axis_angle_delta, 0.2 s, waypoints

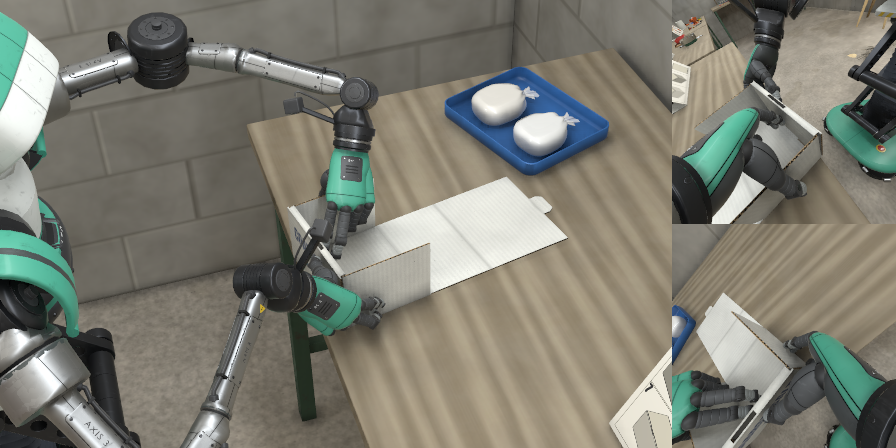R 522 -56 62, 33 80 -49, 62 -58 -53, 96, tips 13 -11 122, 24 105 125, 6 105 125, -10 40 66, -21 39 60. L 523 66 71, -28 10 -95, 18 98 5, 96, tips 16 10 122, 23 -102 125, 6 -105 125, -10 -40 66, -21 -39 59. Base. Camera 239 -1237 1253, 17 73 -66, 96 -27 -5

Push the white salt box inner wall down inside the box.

right position: 0.5 0.1 0.0; rotation: 0.04 0.51 -0.86 0.9; gripper: 8.6; thumb: 0.8 0.3 0.1; index: 0.0 0.1 0.0; middle: -0.1 -0.3 0.1; ring: 0.0 0.0 0.0; little: -0.1 0.0 -0.1
left position: -0.4 -0.3 -0.1; rotation: 0.14 0.29 -0.95 1.2; gripper: 9.3; thumb: -0.1 -0.3 0.1; index: 0.5 0.6 0.2; middle: 0.0 0.0 0.0; ring: 0.0 0.0 0.0; little: 0.0 0.0 0.0
base: 0.0 0.0 0.0
